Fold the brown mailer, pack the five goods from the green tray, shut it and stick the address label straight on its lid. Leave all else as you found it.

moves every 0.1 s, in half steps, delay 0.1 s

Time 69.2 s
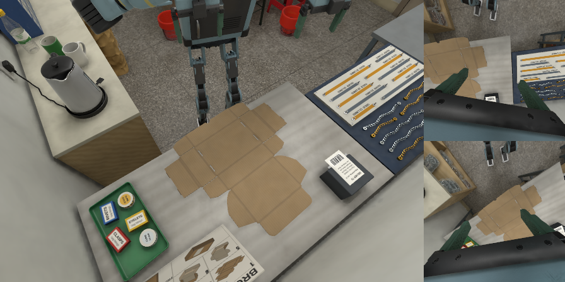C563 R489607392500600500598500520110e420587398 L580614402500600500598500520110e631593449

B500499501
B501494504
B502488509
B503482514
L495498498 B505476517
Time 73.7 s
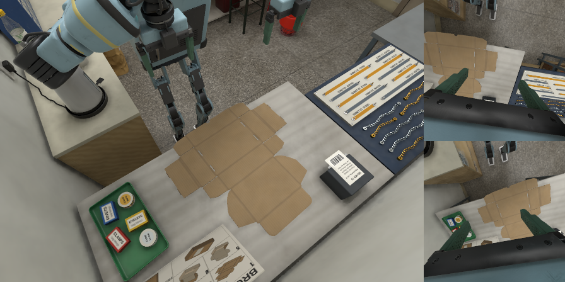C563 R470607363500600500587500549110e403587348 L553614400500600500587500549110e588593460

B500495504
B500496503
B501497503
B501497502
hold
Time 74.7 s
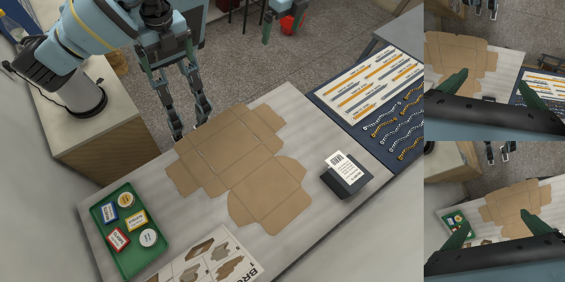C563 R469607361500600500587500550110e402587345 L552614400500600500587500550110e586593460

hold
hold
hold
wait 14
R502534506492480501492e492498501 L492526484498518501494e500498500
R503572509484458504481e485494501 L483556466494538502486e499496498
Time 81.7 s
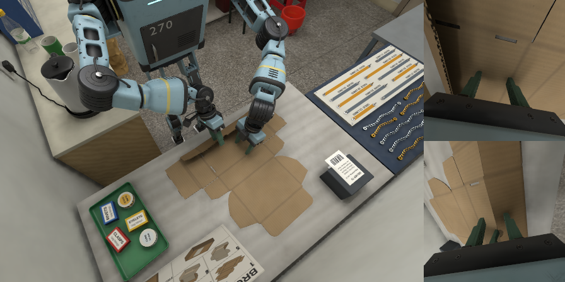C563 R502692347527589463448546572040e421610347 L526703345479597484559500419055e554633427

R501500496499500498504
R484482514501500502500
R462458531506502504500
R439440526510508505500
R423434511513520502500e429452487
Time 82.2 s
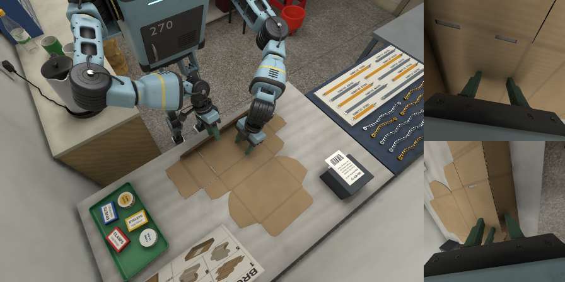C563 R498688351526590465448543573045e418607346 L526703345479597484559500419055e554633427

R425450493521550492500e426472491
R437470480526578484500e434498494 L499510504
R449488476525592482500e444512497 L504482511
R455494476523594481500e451516501 L512448521501500497500
R461494480522592479500e452516503 L518418538502500495500
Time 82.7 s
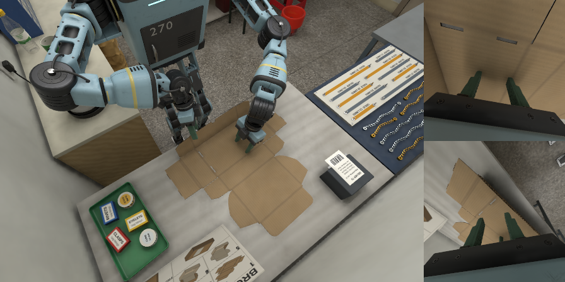C563 R480677349517594472499529596044e400602343 L526702346479597485558500419055e556632428

R462500484522592479500e455520504 L518416561506498493503
R465502485521592477500e457520505 L518420572506480493500
R468504488519592476505e458520507 L515430575504458494494
R473508495517590477500e462522507 L508458569503436497500e539516554
R474508499515588477500e465522509 L504478558500420500492e523546551
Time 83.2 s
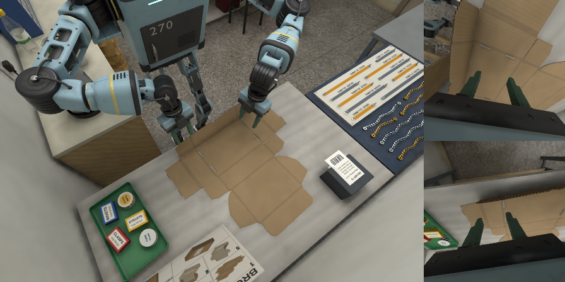C563 R469676344515596478583499555049e387607345 L531679364489598484575498434052e572621439

R473514501515590477500e465526509 L505494554499410503500
R472514500512592474500e464524511 L503492550496406501500
R474516503512592474500e466526512 L501498551497406503500
R474516505513588476503e472524510 L501500549495408504500
R484512504507558485500 L499504545494408507500
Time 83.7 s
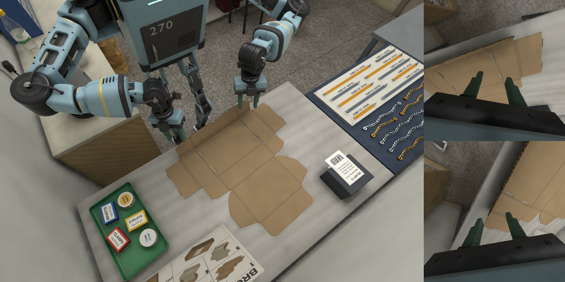C563 R462680344518595476593475471049e377614347 L532676379504597478599499514049e577629451

R494506502502522495496 L500504540493408509503
L501506538490408512500
L500512536488408515495
L500512534487408516500
L498512530485410516500e490534525
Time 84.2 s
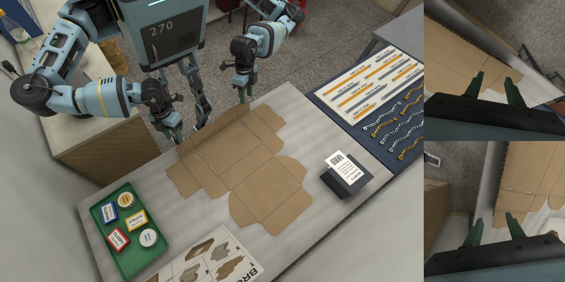C563 R460681345518595475585472455048e375616348 L532678389514596477551513585046e577638457

L500516528483410517500e488534526
L500516523483414517500e488538526
L499510515490446512500
L499502504497480503505
L500500500
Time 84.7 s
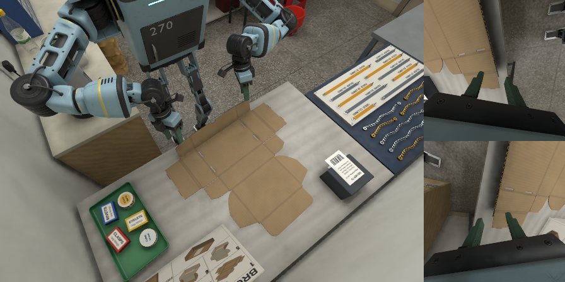C563 R460681345518595475585472455048e375616348 L532681395518595475485528595047e574647463

R500500500 L498502501500502500497
hold
L500500500500500500500
hold
hold
R507526495494498496496 L504534499494500496495
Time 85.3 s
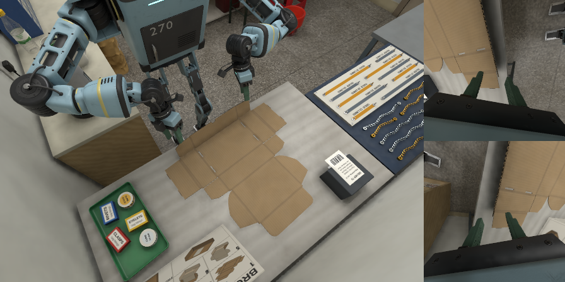C563 R460681345518595475585472455048e375616348 L532681396518595475485528595048e574647463

R513550489491496493492 L508566493491498493485
R514558486494498496500 L513572484494498496500
R515552484497498497487 L516556475497500499477
R517538483 L516526469e497498492
R519522482500500500483 L515498467498500501481e499488481
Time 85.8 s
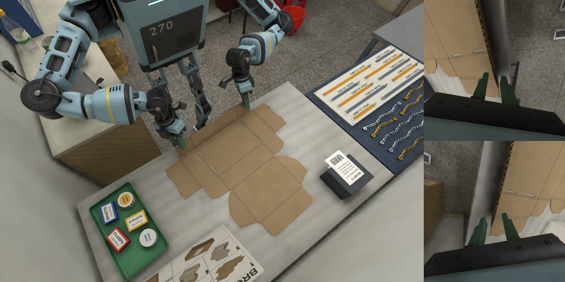C563 R463691342521593471585467458033e377622349 L534693393522593471485532593026e572652467

R520504480 L509490478
R519494482
R515490488
hold
hold
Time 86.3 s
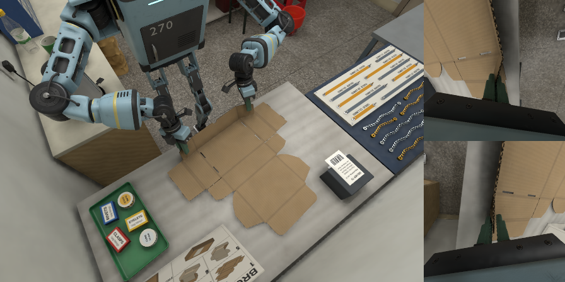C563 R468694337522593471585467458011e382623348 L536694387521593471485533593002e572650464

R500500500500500500490
hold
hold
R497502497
hold
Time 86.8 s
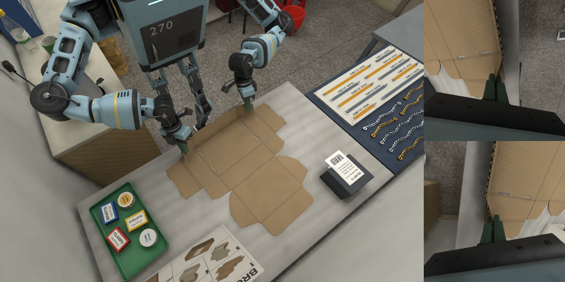C563 R469693337522593471585467458002e382623348 L536694387521593471485533593002e572650464

R497502497498500501500
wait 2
R514500491498468513500e524482491 L504498482513532495500
R531498485499436526500e550470484 L506494464524564491500
R538498488498426530500e558472485 L502496459528576490500
R538500494497424527500e556480490 L494498462524576491500
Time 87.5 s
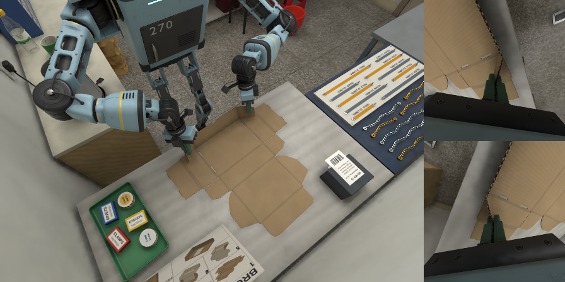C563 R473693336518596477597478486002e387620346 L537693382517596476516521596002e572646459

R539502501496422523500e555484493 L489498464520576491500
R536504506494424519500e552488496 L483500466517578489500
R535506513494424519500e549490499 L478502470516578490500
R534508517495422517500e545492501 L475504473516578490500
R529508521495420515500e539494501 L471506479514578491500
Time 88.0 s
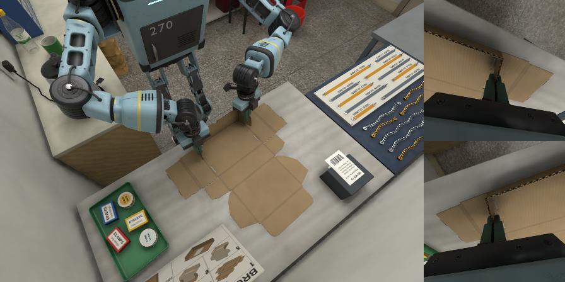C563 R483693337512598484582499557002e402615345 L532693373512598484579501562002e570638447

R526508525492422514500e532494501 L467504485511578490500
R519508529491422512500e527494503 L462504490509578488500
R515510531491422512500e522494503 L463504497509578488500
R510510533491420512500e518492502 L462506501509580488500
R504512535493420511500e513492502 L464506507509578488500
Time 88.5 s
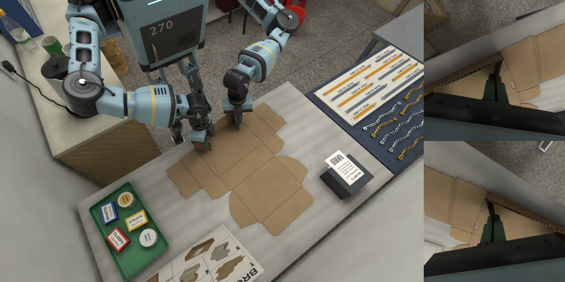C563 R489693344510598486528511595002e411612345 L524694370511598486599489498002e566633438

R499512537493422511500e509492501 L466506512509578488500
R494512536493426509500e506494500 L469506514507572491500
R496510523496454506500 L482504509504544494500
R499508509501486502500 L491502503502516499500
R503506497504516499500 L502500493499486504500
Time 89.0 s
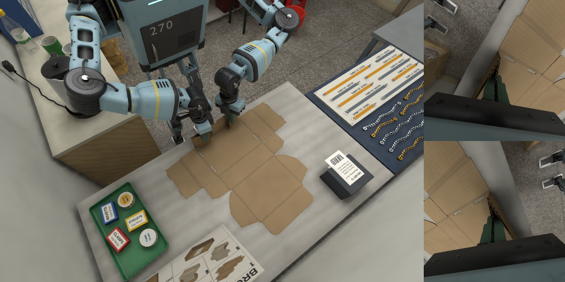C563 R489694352511598485467518593003e413610345 L517695373511598486579482441003e565629434

R505504485507540495500 L513498489496460508500
R505502483506546493500 L516498490494456507500
R501502491504540492500 L515498499494460507500
R495504504504536492500e494504500 L510498511496466506500
R490504514504538494500 L506498521496468506500
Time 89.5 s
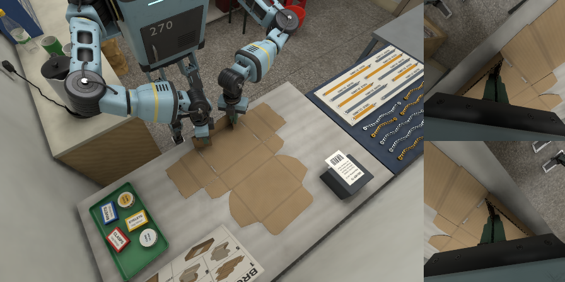C563 R489694349510598486500514599002e413612345 L520694372511598486594486470002e565632436

R485504523504538494500 L504498528496470506500
R481504528504538494500 L502498533496470506500
R478504534504538494500 L501498538496470506500
R476502534504540494500 L502498540496470506500
R474502535504540494500 L502498540498472505500
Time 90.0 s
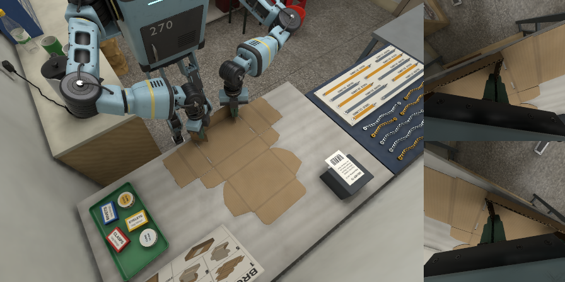C563 R484693355510598485534511593002e409613345 L521694381510598486599489500002e569635443

R476502532504538494500 L503498537498472505500
R475504526504536494500e485508499 L504498535498470505500e516504526
R477504519504536494500 L507500530498470505500
R479504512504536494500 L508500523498470505500
R482504504502534495500 L510500516498472505500
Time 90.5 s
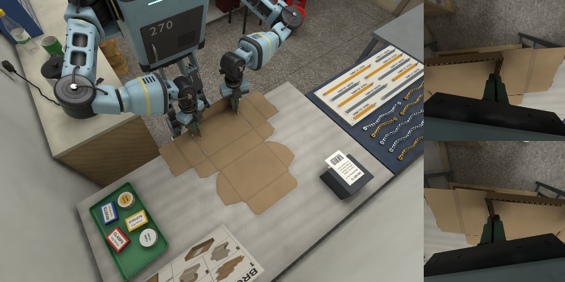C563 R478693362510598485564505576002e404615345 L522693391510598485596495528002e573637450

R489504500501522497500 L505502509499482503500
L503500503501494502500
hold
L500500500
R498504501499502498521 L501500502500500500521
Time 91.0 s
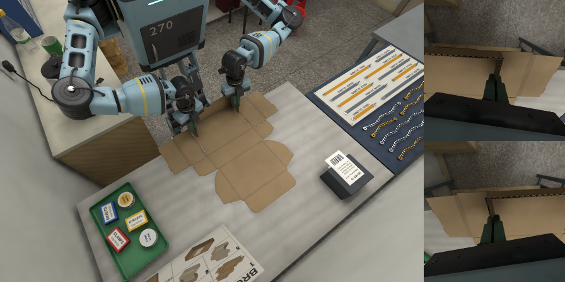C563 R476693362509598485574503568002e402617345 L523693392510598485592497539002e574639453

R493502498498512494500 L504498505496488499500
R489494498495524491529 L507494508491478499531
R487474500495526491500 L507476512489476500500
R489456500497522492507e480480497 L507458514492478503508
R498442482505516496500e482464496 L521444499501486508500
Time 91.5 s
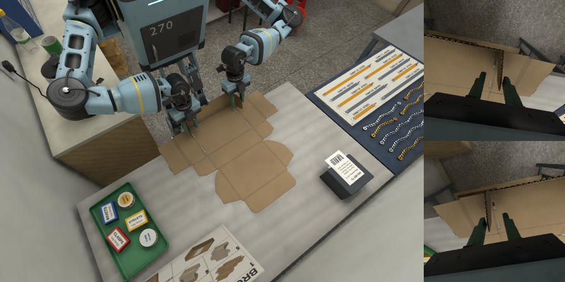C563 R474689362512597481583500555043e398617345 L524689394512597481585500553043e575639456

R508442457515508501506 L539444477509494514506
R521470424524498506500 L560474448515500518500
R531504399526492507506 L571510427518506519507
R530532391523492504500 L581534426513508519500
R522552398516496503505 L585548435507506514504
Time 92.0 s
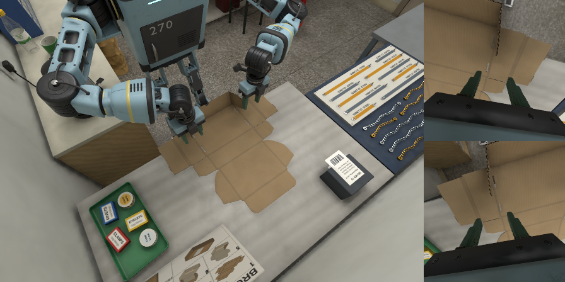C563 R479682343509600498585494553055e397611344 L539683383498600492584506555056e578633455

R513558412511498500500 L580556450503502509500e491504482
R509552424506498498500e534526505 L565552461502502506500
R502534454 L539532477
R501510485 L512512491
hold
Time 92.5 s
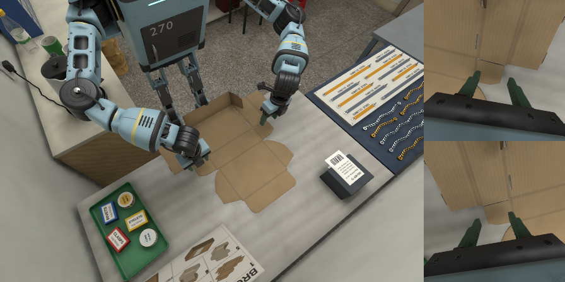C563 R482694324509599506584489554060e406619345 L555694372491599495584510553060e575634450

hold
R505530496 L500524494500498500500
R507556491 L502546487
R506554493 L500548489
R504534499 L498530494
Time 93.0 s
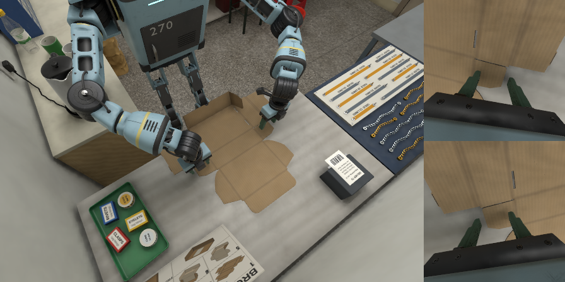C563 R483700324509599506584490554060e409622346 L555700371491599495584510554060e573636449

R507518506 L492516495
R513512512 L486506492
R519512517 L481504488498500501500
R525510521 L480504486
R522504520 L483498489
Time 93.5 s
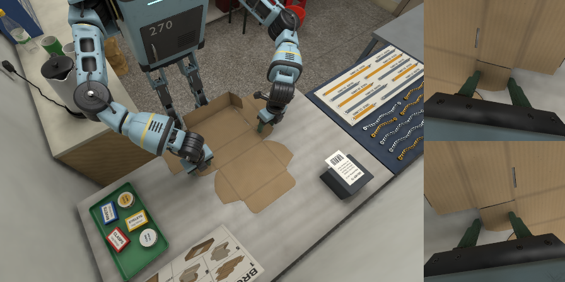C563 R484704324507600504584492554062e412624347 L553703368493600495584509554061e570638447

R519498517 L489492493
R519488517 L488482491
R518480515 L486474490
R518474515504500494500e501484497 L481472490
R519476517 L479476489
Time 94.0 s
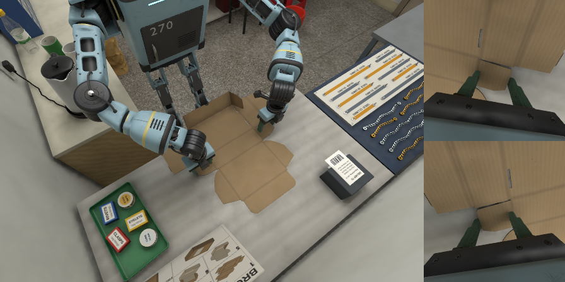C563 R485701325506600504584493554062e412623347 L554700368494600496584508554062e571637446

R521478516 L477478489
R519482517 L479482490
R505486509 L493486498
R492492501506498493511 L507492508496502508511
R488500496511500483500 L512500510491500516500
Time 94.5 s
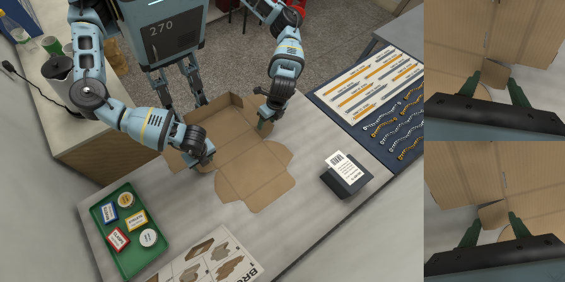C563 R486696326508600505584491554060e412620346 L552695368492600495584509554061e571635446

R489504493516500475519 L509504507484500525518
R490508497519500472500 L506508504481500530500
R494506496518500472500 L505508502482500528500e514512539
R497504497510500481500 L503506503489500517500
hold
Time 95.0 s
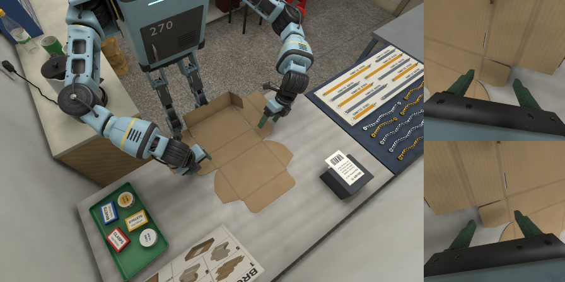C563 R483697324529594519579465551085e401625347 L555697370471594481579534550085e576638456

L500500500
hold
R500504500 L500502500
R501510504501502502500 L497510499
R503516509 L494518496
R507514508500502500500 L492516495
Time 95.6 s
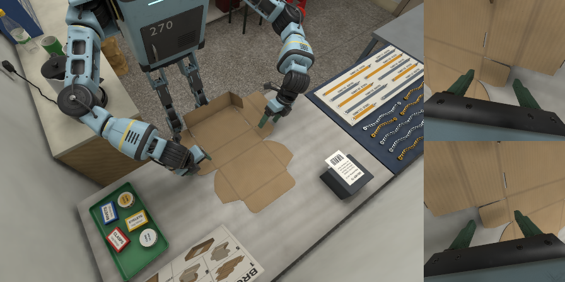C563 R483698325530593519579464550085e400626347 L555697369470593481579536550085e576639457

R509508507 L492510495
R513502506501500497500 L489504493499502503500
R516502509502500495500 L486500490498502505500
R517500511505500492500 L486496490496500508500
R514498510507500489503 L489494493495498510503
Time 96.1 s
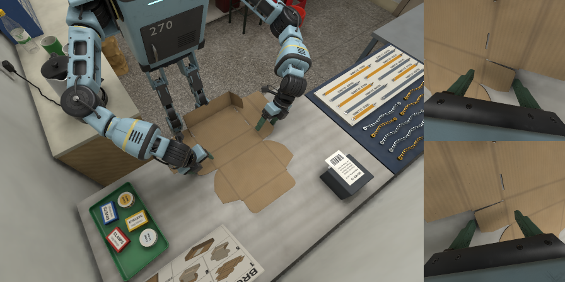C563 R485700326531593519579464549085e401628347 L552699368469593480579537549085e574641455

R516494509508498486500 L486492492491500512500
R519492510510498486493e496504501 L486488492490500512492
R521486511509500484500 L483484489490500514500
R528476518510498481479 L476480486491502516472
R529466521511498483500 L468470482491502516500
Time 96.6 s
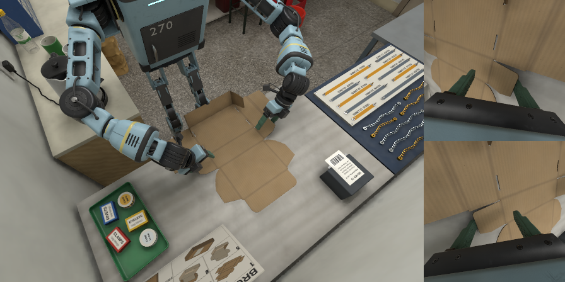C563 R488697328539589525575454546080e400628347 L550697366460588475574547547081e575642457

R537458525509500484500 L461460476491500516500
R544462528507502489500 L453462470493500511500
R551480535 L445476467
R555500535 L445498467
R552520532 L448520468
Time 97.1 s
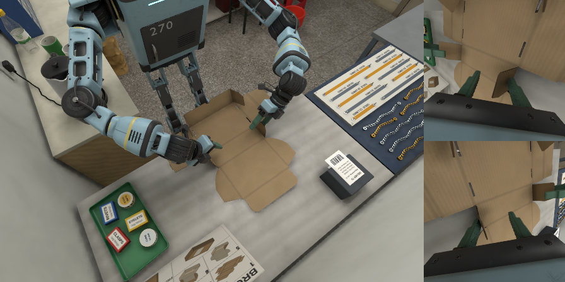C563 R499689335548582530570443543061e402629348 L539688359451582470569557544061e572642453

R543538525e542516510 L456538473e471512472
R533546520e536518512 L466546478e473512478
R519532512 L483530487
L494512496
hold
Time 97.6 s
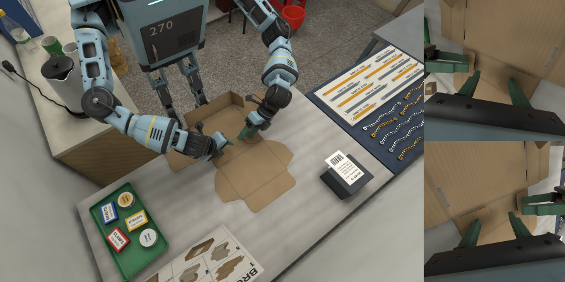C563 R509697341548582530570443543061e412633350 L528696353451582470569557544061e565645446

R500504500
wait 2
R488478491499498503500 L517472511502500495500
R474452482495498508500 L536444523507500489503
R458440473490500514500 L552434532514500480503
R449448470489500521494 L555444540525502474486
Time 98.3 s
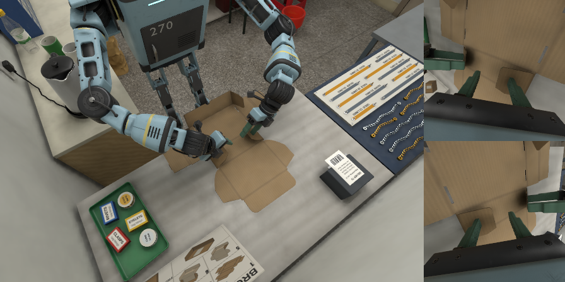C563 R507692339546584529571446545061e410629349 L532690355455585472572553545064e568642447

R455464465493498532500 L541458536536504470500
R470480464497496544493 L526470529547506470480
R486492469500494547500 L513478525551506471500
R497498474502494546492 L508478523550506473500
R501498478495496540500 L504484516534504481500
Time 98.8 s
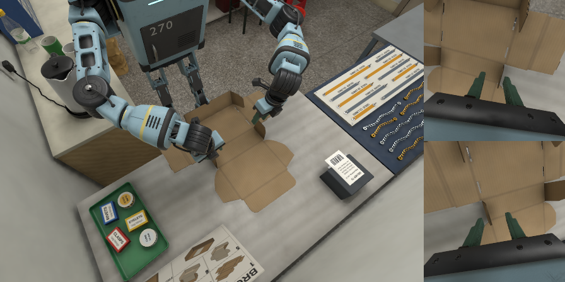C563 R497683330515596524583474549048e418618347 L542679364479598506583515554040e568628437

R501496480486496531500
R502498487488498519500e544484516
Re519488506
R499500496498500501500 L500500500
hold
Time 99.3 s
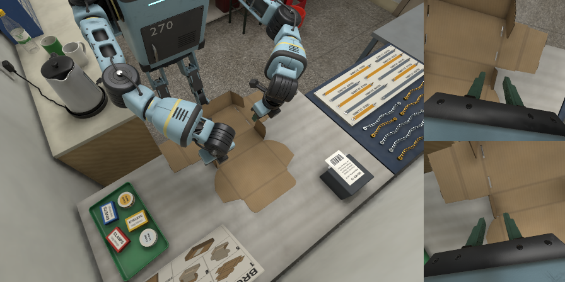C563 R497683326492598518585497552040e435614353 L542677366487597520585500553040e563625431

hold
R502522510503500503496
R499544520504500505490
R494560524503500503500
R490560519
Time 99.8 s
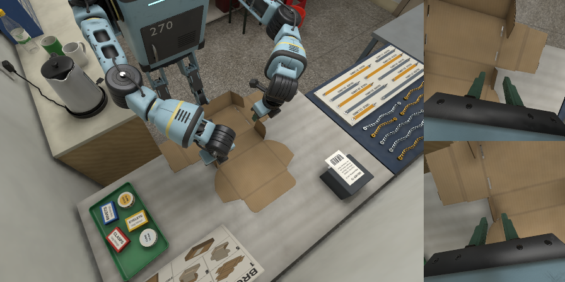C563 R497686327490598519585498552031e436617354 L542677366487597520585500553040e563625431

R491540512
hold
hold
R500500500500500500470
hold
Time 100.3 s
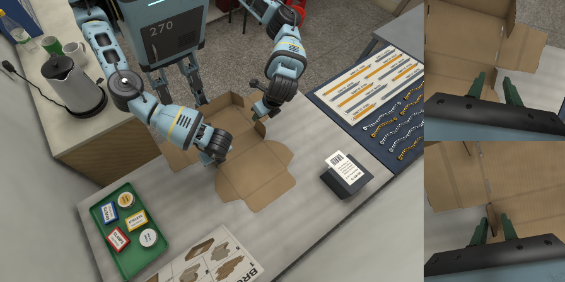C563 R495696331490597520585498552030e435621354 L542677366487597520585500553040e563625431

hold
hold
hold
hold
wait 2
R497496503489500493500
